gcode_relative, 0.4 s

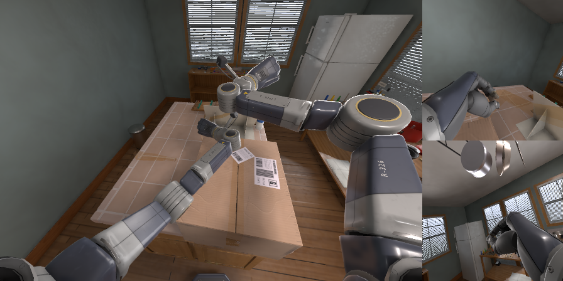R 691 -207 1528, 90 -36 -23, -13 -75 65, 0, tips 19 46 121, 16 54 124, 7 45 62, -10 43 56, -22 42 51. L 739 22 1244, 84 5 -53, -17 -92 -36, 4, tips 14 -32 124, 21 -50 125, 6 -51 124, -13 -51 121, -27 -49 109. Base. Head 0 41. Camera 118 -5 1672, 75 0 -66, 0 -100 0

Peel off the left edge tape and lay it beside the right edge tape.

T1 G91 G1 X10.2 Y53.8 Z-32.5 A6.0 B1.3 C-1.8 S0.0
T2 G91 G1 X9.9 Y57.0 Z-12.2 A-18.0 B3.2 C-0.7 S0.0
T2 M100 (thumb) 0.4 -1.0 -1.1
M100 (base) -0.1 0.0 0.1
